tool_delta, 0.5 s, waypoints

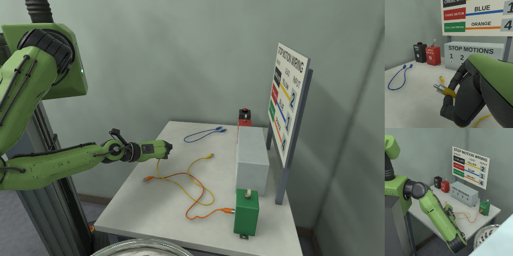R -123 449 683, 20 73 65, 95 -30 4, 3, tips 18 34 106, 18 57 108, 6 45 63, -10 43 56. Base. Camera 1406, -1 45 89, 100 2 0

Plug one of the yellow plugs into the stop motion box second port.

R491545535484509567497t500507496i501492496m500500500r500500500 B500500500
